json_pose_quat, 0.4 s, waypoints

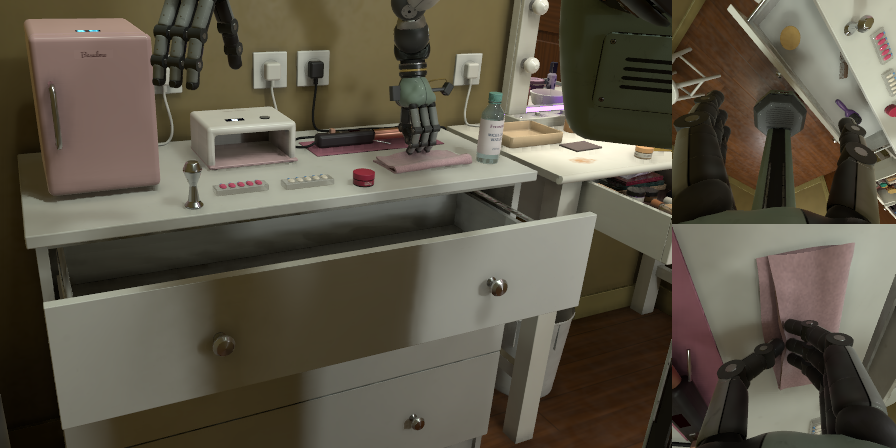R 415 -625 225, -16 12 -98, -72 66 20, 0, tips 0 -9 144, 23 10 146, 0 9 144, -23 10 146. L 561 -4 473, 0 0 -100, 0 -100 0, 126, tips 0 76 145, 23 -74 147, 0 -74 147, -23 -74 147. Camera 116 753 624, 30 -87 -39, -94 -34 4
{"right": {"position": [0.415, -0.625, 0.225], "rotation": [0.047, 0.401, -0.911, -0.088], "gripper": 0.000, "thumb": [0.000, -0.009, 0.144], "index": [0.023, 0.010, 0.146], "middle": [0.000, 0.009, 0.144], "ring": [-0.023, 0.010, 0.146]}, "left": {"position": [0.561, -0.004, 0.473], "rotation": [0.001, -1.000, 0.000, 0.001], "gripper": 0.126, "thumb": [0.000, 0.076, 0.145], "index": [0.023, -0.074, 0.147], "middle": [0.000, -0.074, 0.147], "ring": [-0.023, -0.074, 0.147]}}

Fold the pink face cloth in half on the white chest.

{"right": {"position": [0.419, -0.625, 0.225], "thumb": [0.000, -0.002, 0.141], "middle": [0.000, -0.003, 0.139]}}
